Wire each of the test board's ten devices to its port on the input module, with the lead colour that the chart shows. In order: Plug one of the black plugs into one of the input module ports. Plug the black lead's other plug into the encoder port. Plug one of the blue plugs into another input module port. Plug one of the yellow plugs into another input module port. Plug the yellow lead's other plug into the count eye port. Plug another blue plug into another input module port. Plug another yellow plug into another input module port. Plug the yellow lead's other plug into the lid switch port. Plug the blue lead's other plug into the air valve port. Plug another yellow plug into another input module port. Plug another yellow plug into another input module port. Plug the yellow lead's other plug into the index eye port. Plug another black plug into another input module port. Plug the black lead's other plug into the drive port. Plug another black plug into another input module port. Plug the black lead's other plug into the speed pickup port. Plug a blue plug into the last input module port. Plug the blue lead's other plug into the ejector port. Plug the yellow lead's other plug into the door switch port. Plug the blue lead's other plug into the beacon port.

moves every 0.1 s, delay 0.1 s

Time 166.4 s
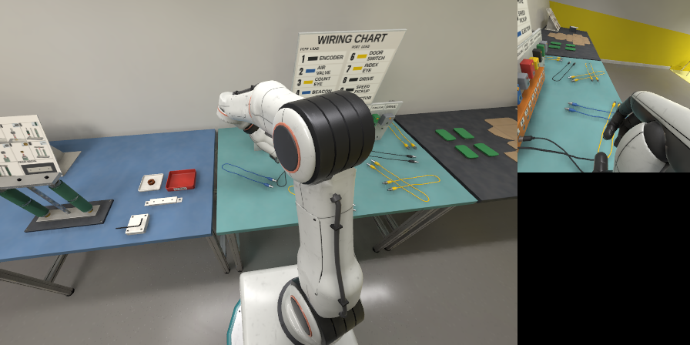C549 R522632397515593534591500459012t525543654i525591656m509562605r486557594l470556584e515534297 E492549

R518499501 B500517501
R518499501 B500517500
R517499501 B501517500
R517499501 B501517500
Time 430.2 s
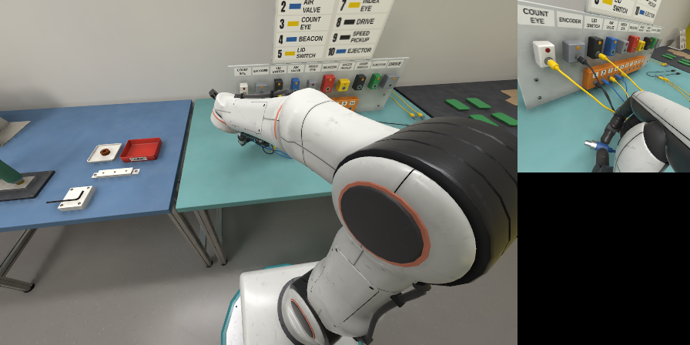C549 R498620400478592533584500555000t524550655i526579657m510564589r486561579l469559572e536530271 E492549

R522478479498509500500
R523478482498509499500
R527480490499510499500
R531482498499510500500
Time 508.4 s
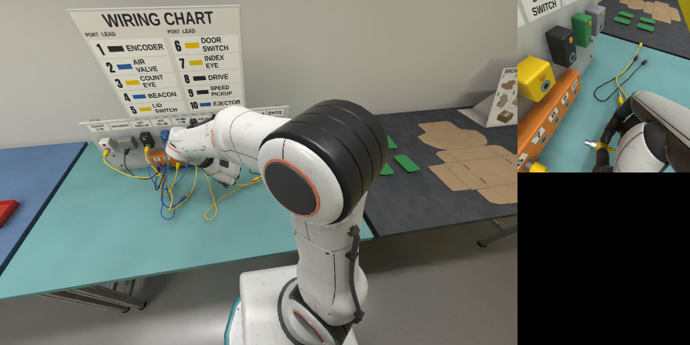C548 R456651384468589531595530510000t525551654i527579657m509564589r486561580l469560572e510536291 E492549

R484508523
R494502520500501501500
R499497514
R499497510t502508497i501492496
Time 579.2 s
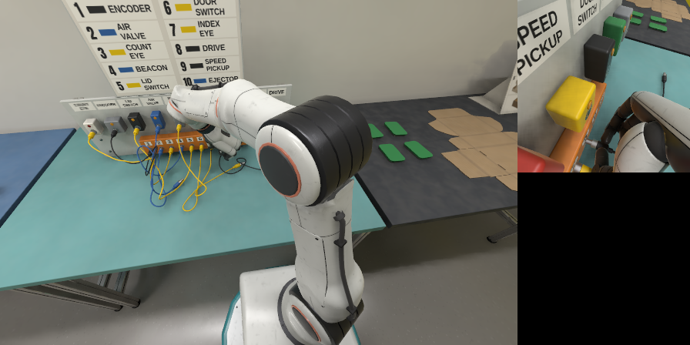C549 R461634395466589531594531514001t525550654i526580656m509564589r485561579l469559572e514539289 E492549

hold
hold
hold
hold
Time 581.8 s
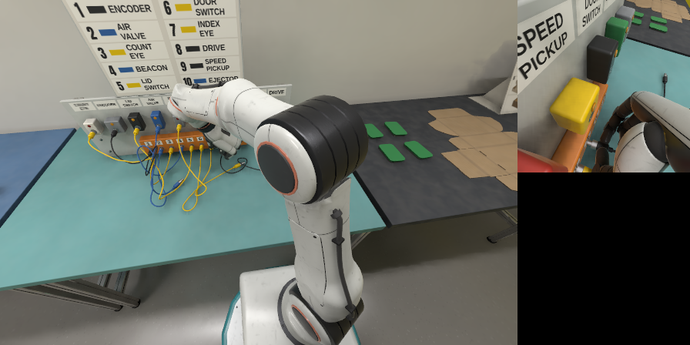C549 R461634396466589531594531513000t525551654i527579656m509564589r485561579l469559572e514539290 E492549

hold
R500499501
hold
hold
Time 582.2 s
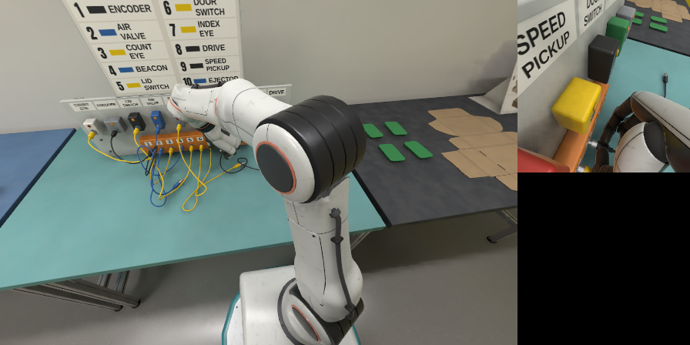C549 R461634397466589531594531513000t525551654i527579656m509564589r485561579l469559572e514539291 E492549

R500499502t504517492i502484491
R500499503
R500499504i502483491
R499498504
R499498505
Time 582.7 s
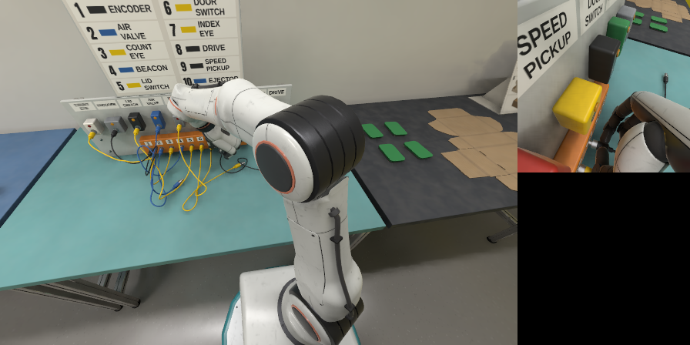C549 R461634397466589530594531513000t525551654i528579656m509564589r485561579l469559572e513540291 E492549

R499498506
R499497507
R499498507
R499498508
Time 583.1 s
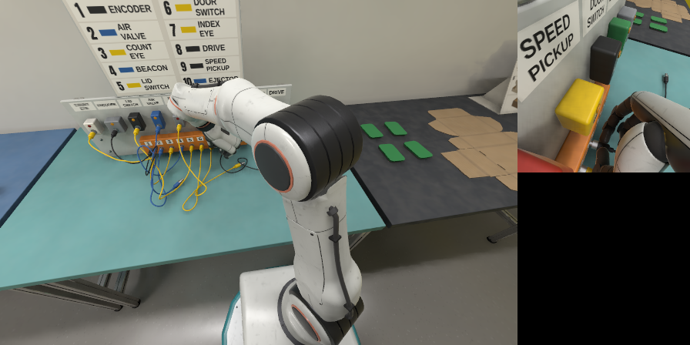C549 R460634398466589531594531513000t524551654i529579657m509564589r485561579l469559572e513540292 E492549

R499499508t503517492
R499499508
R499500507
R499500507
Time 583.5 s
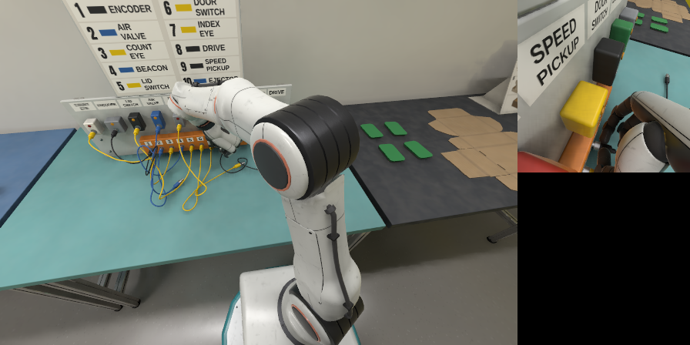C549 R460634399466589531594531513000t521552654i529579657m509564589r485561579l469559572e513540292 E492549

hold
hold
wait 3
R500499503t504510495i500489494
R500499502t501502499i500498499
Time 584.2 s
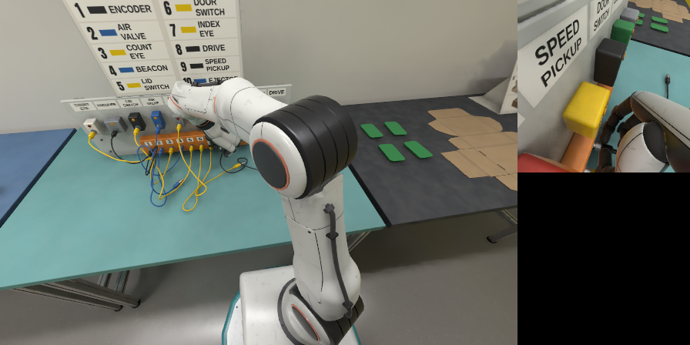C549 R460634399466589531594531513000t520552654i529579657m509564589r485561579l469559572e513540293 E492549

R500499502t500499500i500501500
R500499501t500498500i500502500
R500500498500500500500t500498500i500502500
R501500495501501500500t500497500i500503500
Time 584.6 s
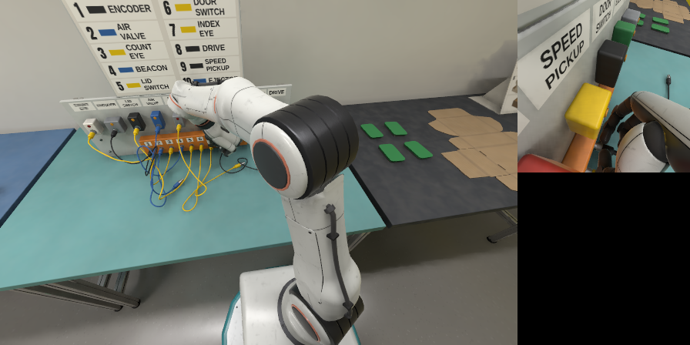C549 R460634399466589531594531513001t520550654i528581657m509564589r485561579l469559572e513540292 E492549

R502499494502501500500t501495501i499507500m500499505r500498503l501498503
R502499495t503496501i498506500m500498510r500498505l500498505
R501499495501501501500t503499501i497503500m500497511r501495507l501497508
R501499495501502501500t503501500m500499510r500498508l501498507
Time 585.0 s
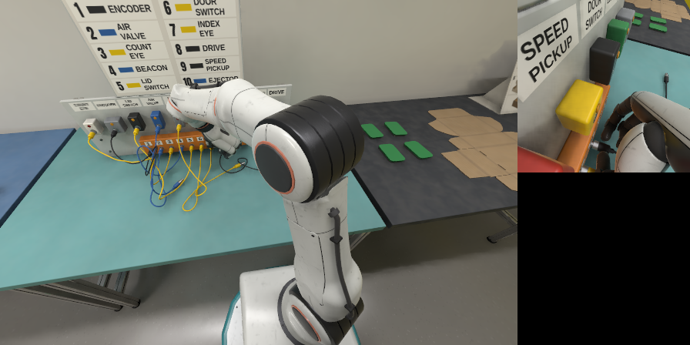C549 R460634397466588533594532512008t522545655i526588657m509562598r486558584l469557577e514539290 E492549

R501499497501501500500r500500506l501500504
Rm500501504r500501505l501500502
Rr500500503l501500503
Rr500500503l500500502
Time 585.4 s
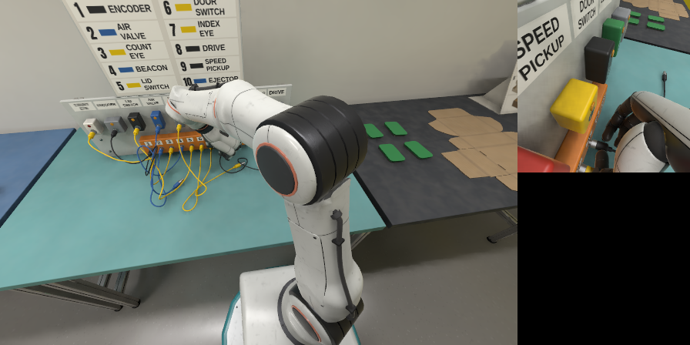C549 R460634397466588534594531512007t524547654i525587657m509562605r486557592l470556583e514539290 E492549

Rt500502500i500497500r500500502l500500502
Rt500505500i500495500
Ri500495500
Ri500494500
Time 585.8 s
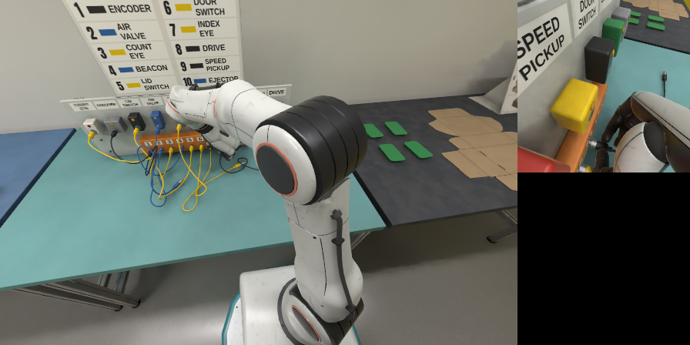C549 R460634397466588534594531512001t524551654i525583657m509562605r486557594l470556584e514539290 E492549

Rt500498500i500499499
Rt501504497i501494496m499500499r500500499l501500499
Rt502511494i502489493m500500496r500500496l501500496
Rt502517492i503484492m500500495
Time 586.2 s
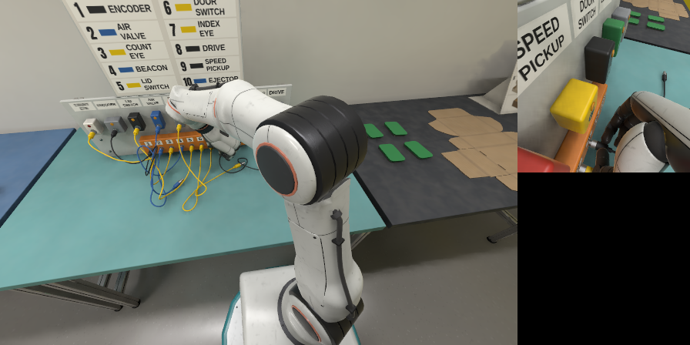C549 R460634397466588534594531512000t524551653i526581656m509562603r486557592l470556583e514539290 E492549

Rm500500495r500500496l501501496
Rt502515494i503486493m500500496r500500496l501501496
Rt501510496i502490495m500500496r500500496
Rt501506498i501493497m500500496r500501496l500501497
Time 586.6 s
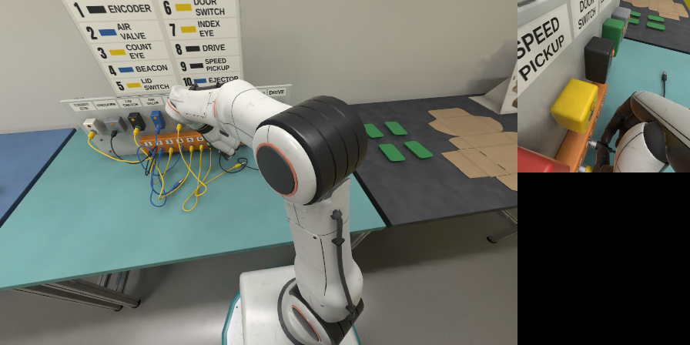C549 R460634397466588534594531512000t525552654i526580656m509562597r486557587l471557578e514539290 E492549

Rt501508496i501492495m500500496r500501496l500501497
Rm500500496r500501496l500501497
Rm500500496r499501496l500501497
Rm500501496
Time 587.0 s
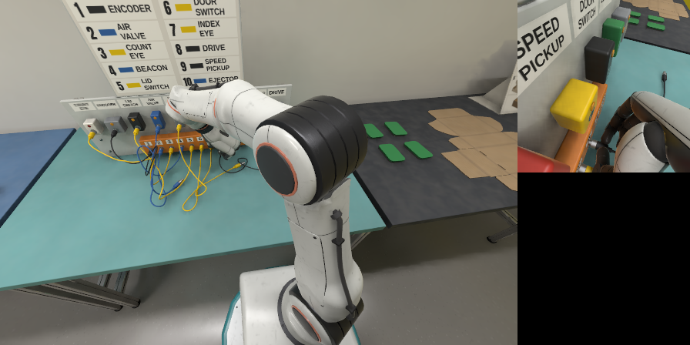C549 R460634397466588534594531512000t524552654i526581656m509562593r486558582l470558574e514539290 E492549

Rr499502498l499501498
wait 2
Rm500501499r500502499
R501499501
R501499502
R501499503t502509496i502491496
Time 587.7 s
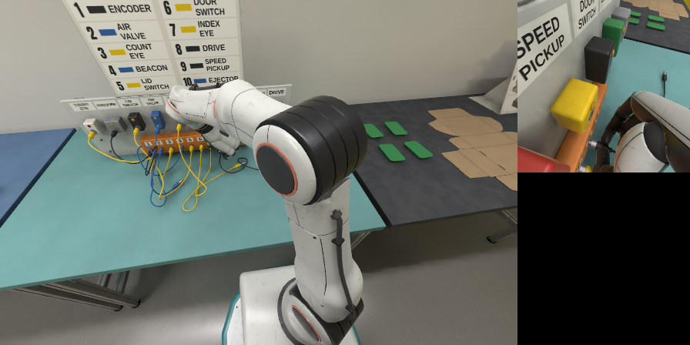C549 R460634397466588534594531512000t524552654i526581656m509564589r486561579l468559572e514539290 E492549

R501499504t502511495i502489495
R501498505t503512494i503487493
R501498506t504514493i503486492
R500498506t504516492i503484491
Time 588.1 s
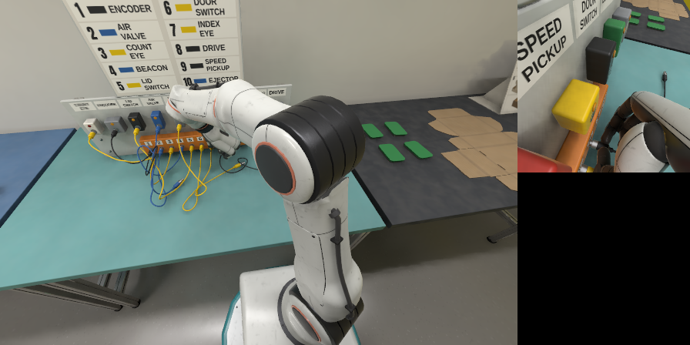C549 R460634398467588534594531512000t523552653i527581656m509564588r486561579l468559572e513540291 E492549

R500499506
R500499506
R500499506
hold
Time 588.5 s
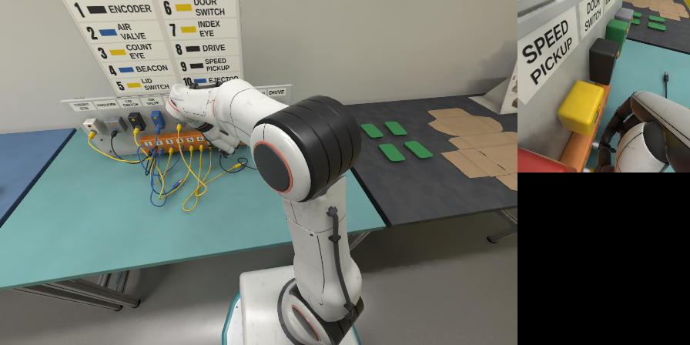C549 R460634399467588534594531512000t522553653i526581656m509564588r486561579l468559572e513540292 E492549

R500499504
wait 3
Rt506515492
hold
hold
R501499503
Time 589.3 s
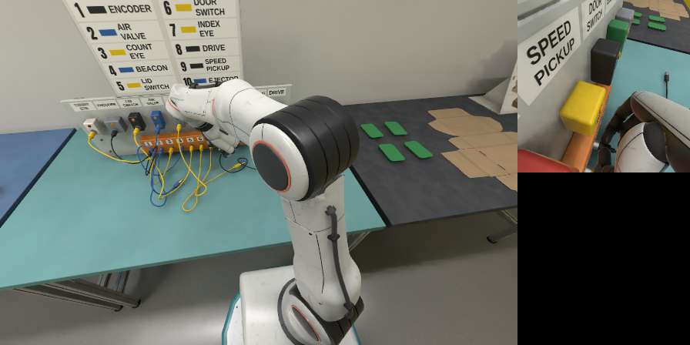C549 R460634399467588534594531511000t522553653i526581656m509564588r486561579l468559572e513540292 E492549

R501499501
R501499500
R501499499
R502498498
R502498498
Rt505514493i502486492
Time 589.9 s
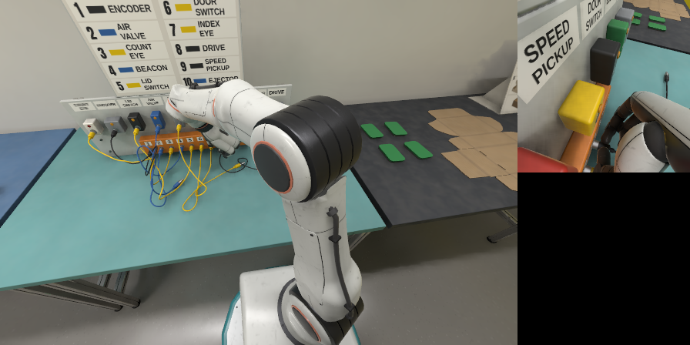C549 R460634399466588534594531512000t523552654i526580656m509564588r486561579l468559572e513540291 E492549

Rt505516492i503485491
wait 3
Rt505514493i502486492
Rt505516492i503485491
hold
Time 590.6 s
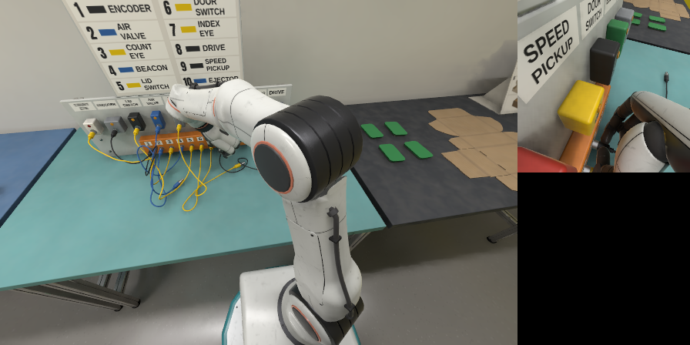C549 R460634398466588534594531512000t524552654i526580656m509564588r486561579l468559572e513540291 E492549

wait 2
R501498499
hold
R502499498
hold
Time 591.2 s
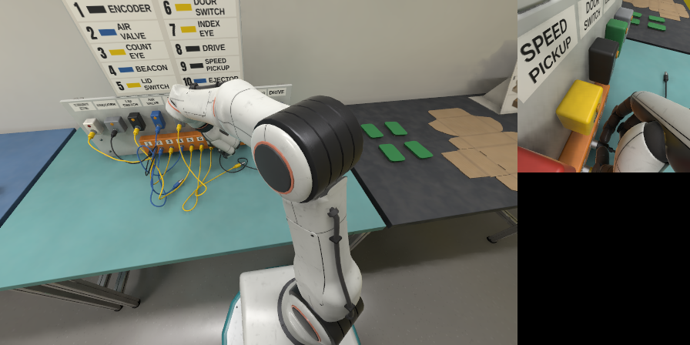C549 R460634398466588534594531512000t525552654i528580657m509564588r486561579l468559572e513540291 E492549

hold
R502498498
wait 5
Rt502508496i500492496
Rt499500500i500499500
Rt500499500i500501500
R502499498t500498500i500502500
Rt500498500i500503500
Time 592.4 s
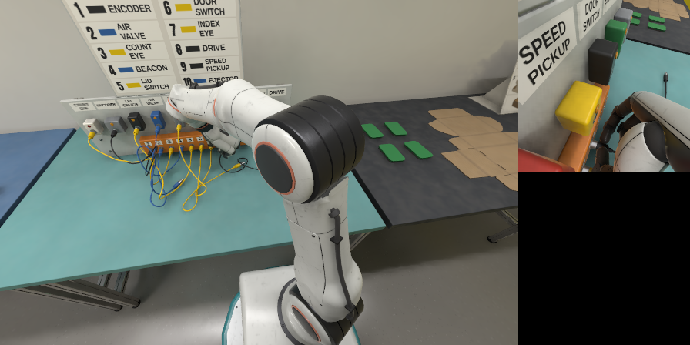C549 R460633398466588534594531512000t525551654i528581657m509564588r486561579l468559572e513539290 E492549

Rt500497500i500503500
Rt500492500i499508500m500498506r500498505l501498504
Ri498507500m500497510
Rt499496501i497505500m500499512r500497509l501497508
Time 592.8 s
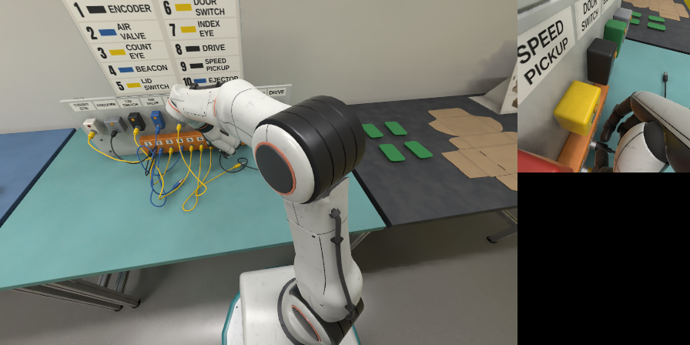C549 R460634398466588534594531512009t525545654i528587657m509562592r486560582l469558574e513539290 E492549

Rm500500509r500499506l501499505
Rm499501506r500500505
Ri499500500m499500504r500500503l501500502
Rr500500503l500500502
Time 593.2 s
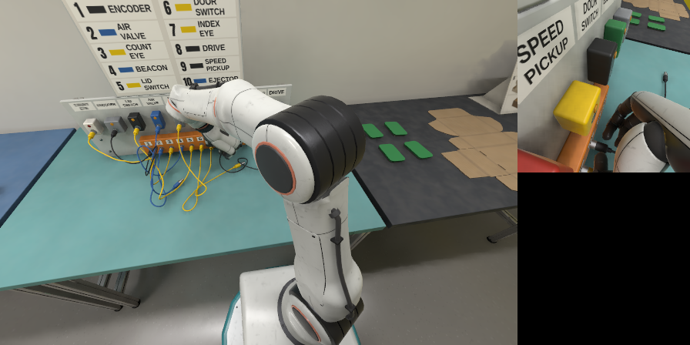C549 R460634398466588534594531512012t524543655i525590657m509562603r486558589l469556580e513539290 E492549

Rr500500503l500500502
Rm500500501r500499502l500500503
Rr500499502
Rt500500499
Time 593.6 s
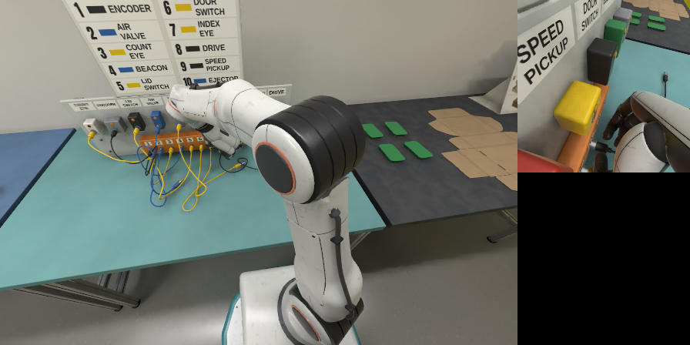C549 R460634398466588534594531512012t524543655i525591657m509561605r486558593l469556584e513539290 E492549

hold
hold
R502488495
R505478489500501500500
R514474478500505499500
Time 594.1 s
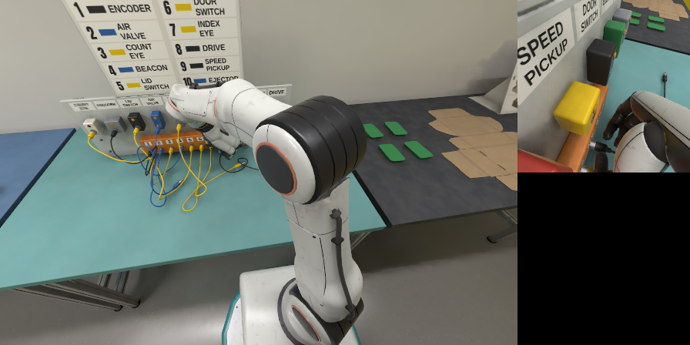C549 R461630396466588535594531512012t524543654i525591657m509561605r486557594l469556584e515538288 E492549

R523477469500511498500
R527479467500515498500
R529483469499517498500
R530487470498517497500
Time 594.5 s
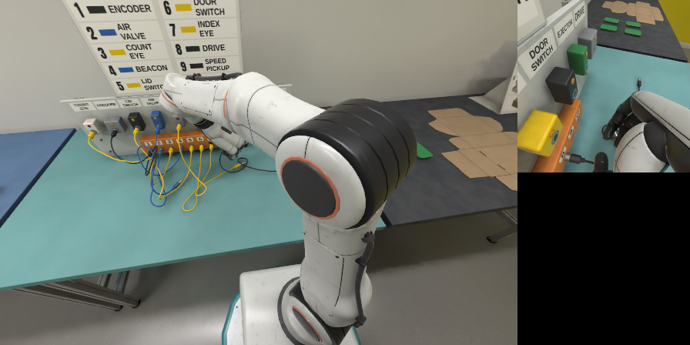C549 R469622386473588539595530499012t524543654i525591657m509561605r486557594l469556584e521536280 E492549

R531489472498517497500
R531494478498518497500
R530498485498518497500
R529501490498518497500
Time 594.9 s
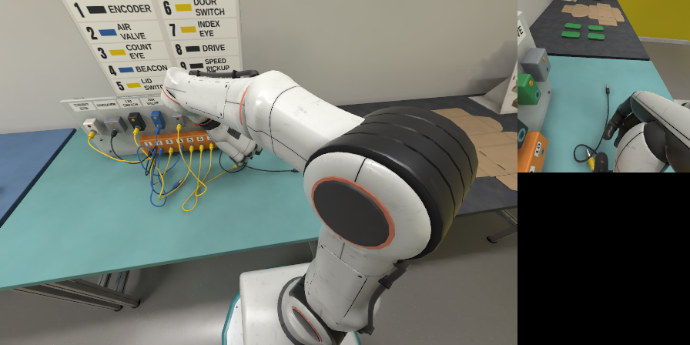C549 R485617374488589543592527470012t524543654i525591657m509561605r486557594l469556584e526534274 E492549

R529502493498518497500
R529503495498518498500
R529505496498518498500
R528505495498517498500
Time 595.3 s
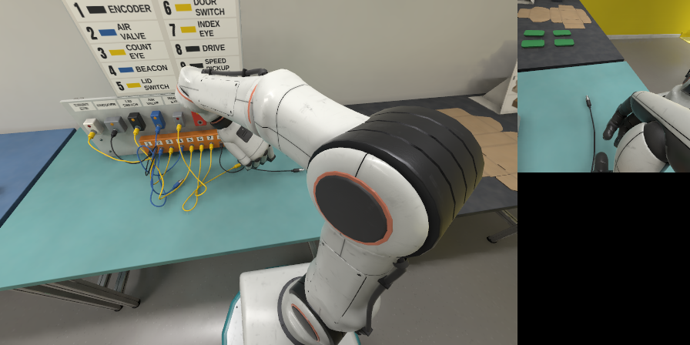C549 R498618371502590543581524447012t524543654i525591657m509561605r486557594l469556584e527534276 E492549

R527504493498517497500
R528503494499518497500
R529504496499518498500
R529504497498517498500
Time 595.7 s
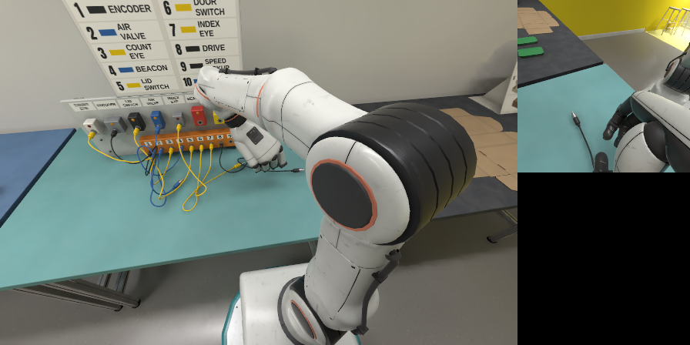C549 R511620368516591539565520427012t524543654i525591657m509561605r486557594l469556584e527534278 E492549

R527505499498517498500
R524509503499517498500
R522514506499517499500
R520515508498517499500
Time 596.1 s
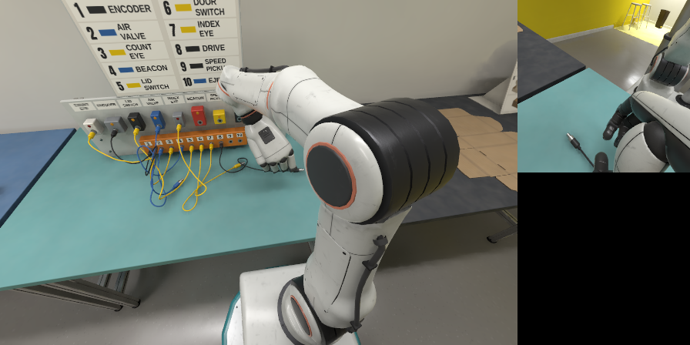C549 R522623368527591531544517412012t524543654i525591657m509561605r486557594l469556584e526536285 E492549

R520515509498517499500
R521517511499517500500
R520517511500516500500
R516514508500512500500
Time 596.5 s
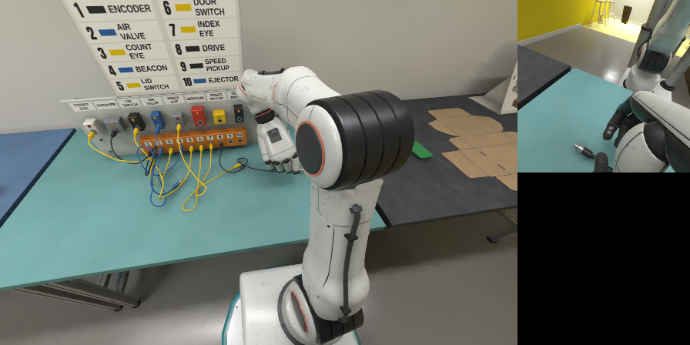C549 R532631372534592521519515403012t524543654i525591657m509561605r486557594l469556584e526540297 E492549

R510509504500508500500
R505504501500504500500
hold
hold
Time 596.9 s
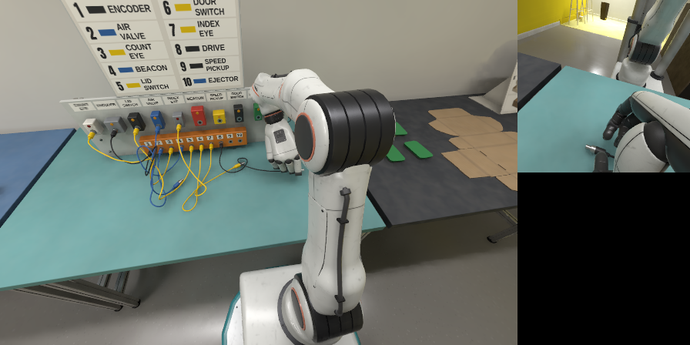C549 R535635374536592516508514401012t524543654i525591657m509561605r486557594l469556584e526541301 E492549

hold
R501503498
R501508498
R500512498
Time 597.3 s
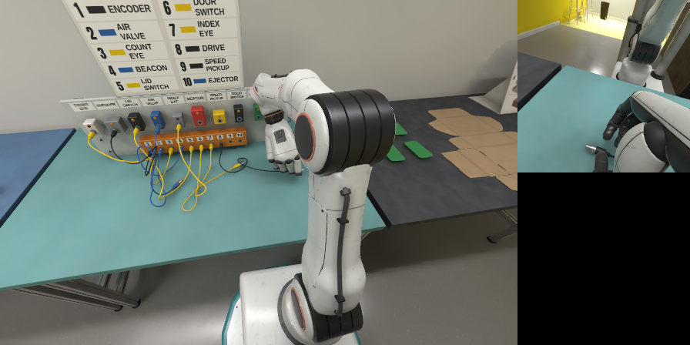C549 R535635374536592516509514401012t524543654i525591657m509561605r486557594l469556584e526541300 E492549

R500515498500501500500
R500513498
R500508498500500500500
R500503498
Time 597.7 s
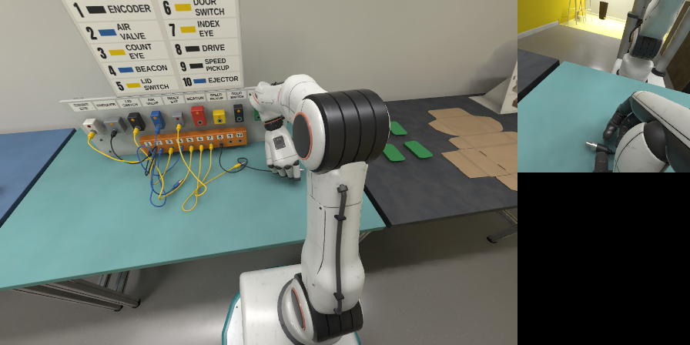C549 R535642373537592516508514401012t524543654i525591657m509561605r486557594l469556584e526542302 E492549

hold
hold
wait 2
R501500499
R501501499
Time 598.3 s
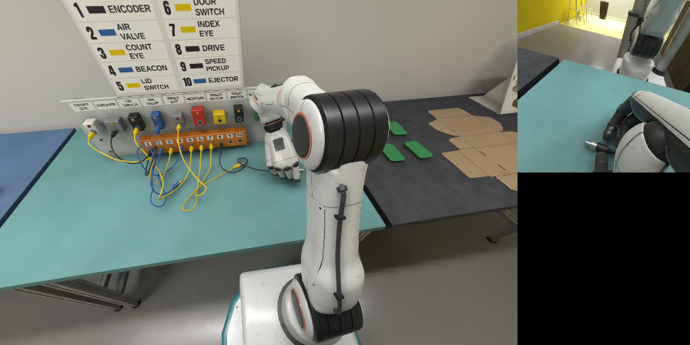C549 R535642373537592516508514401012t524543654i525591657m509561605r486557594l469556584e526542302 E492549

R501501499
R501501499
R500501499
R500502499
R501499499
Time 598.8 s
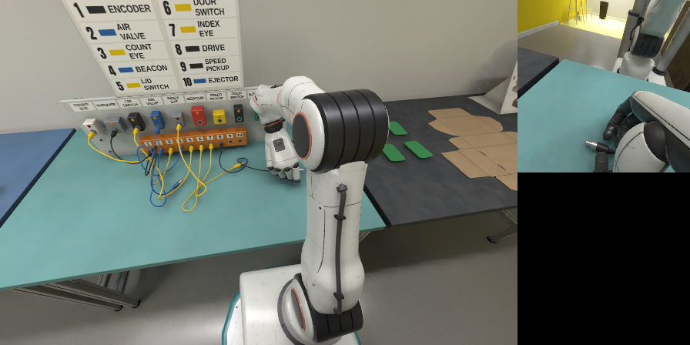C549 R535643373537592516508514401012t524543654i525590656m509561605r486557594l469556584e526542302 E492549

hold
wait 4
Rt500503500i500496499
Rt500505501i500495500
Rt500504500
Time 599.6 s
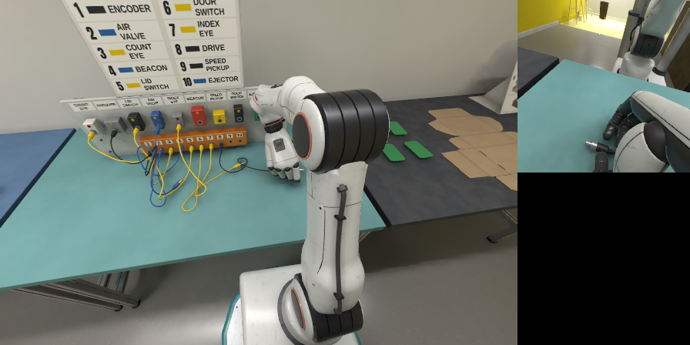C549 R535643373537592516508514401008t524546655i525588657m509561605r486557594l469556584e526542302 E492549

Rt500503500i500495500
Rt500502500i501494500
Rt500502500
Rt500503500i501494500
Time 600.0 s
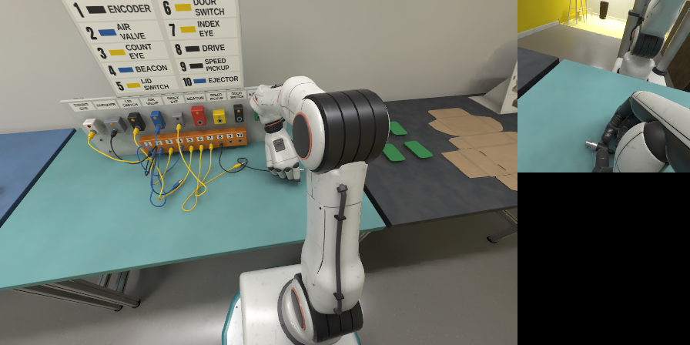C549 R535643373537592516508514401002t524549655i526582657m509561605r486557594l469556584e526542302 E492549

Rt500504500i500494500
Rt500499500i500497499
R500500500t501502498i501496497m500500499r500500499l501500499
Rt501506496i501493495m500500496r500500496l501500496
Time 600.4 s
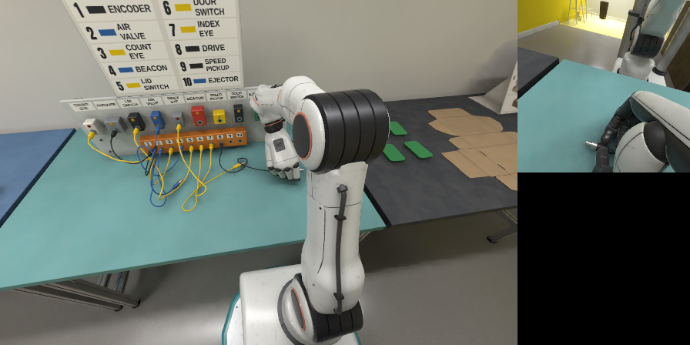C549 R535643373537592516508514401000t524549655i526579657m509561605r486557594l470556584e526542302 E492549

Rt501510495i501492495m500500495
R501500499t501509496m500500495r500500496l501501496
Ri501493497m500500495r500500496l501501496
R501501499t500506498i501495498m500500496r500500496
